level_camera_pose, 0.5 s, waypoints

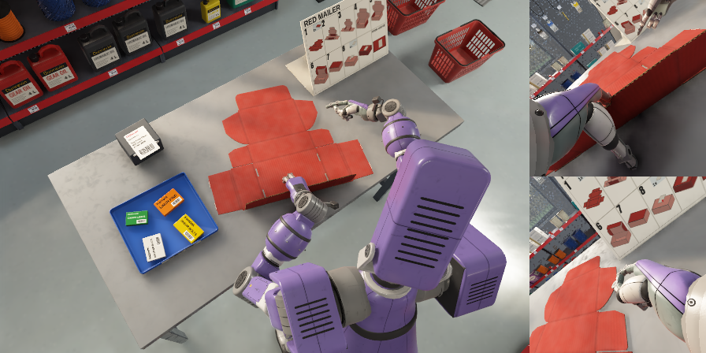R 327 1178 819, -83 48 -27, -10 36 93, 0, tips 33 78 94, 29 110 121, 5 40 64, -10 37 59. L 182 1216 517, -2 100 7, 25 8 -96, 96, tips 15 13 123, 21 -105 124, 4 -106 125, -13 -107 122. Base. Camera 1235, 5 90 43, 100 -6 0
R582795455417548473490536593000t500500500i500500500m500500500r500500500 L545804379498600507525508404096t500500500i500500500m500500500r500500500 B500500500

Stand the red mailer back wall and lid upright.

R582789452408526472493560579000i501500500 L550804380497600509530509405096m500501501
